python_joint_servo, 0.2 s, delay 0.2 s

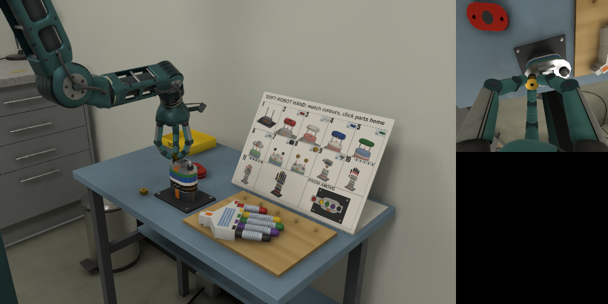R joints 11 10 81 30 -64 128, 486 -32 133, 0 0 -100, -84 -55 0, 18, tips 0 -18 152, 15 9 152, -15 9 152. Torso joints 831. Base. Camera -374 -760 590, 78 50 -38, 54 -84 -1
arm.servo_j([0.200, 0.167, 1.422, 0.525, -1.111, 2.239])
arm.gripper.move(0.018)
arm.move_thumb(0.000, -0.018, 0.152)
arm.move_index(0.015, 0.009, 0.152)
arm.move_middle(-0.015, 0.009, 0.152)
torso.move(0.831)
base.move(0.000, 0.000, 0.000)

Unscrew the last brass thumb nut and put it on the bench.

arm.servo_j([0.254, 0.371, 1.123, 0.687, -1.631, 1.382])
arm.gripper.move(0.003)
arm.move_thumb(0.000, 0.000, 0.143)
arm.move_index(-0.004, -0.003, 0.140)
arm.move_middle(0.005, -0.003, 0.140)
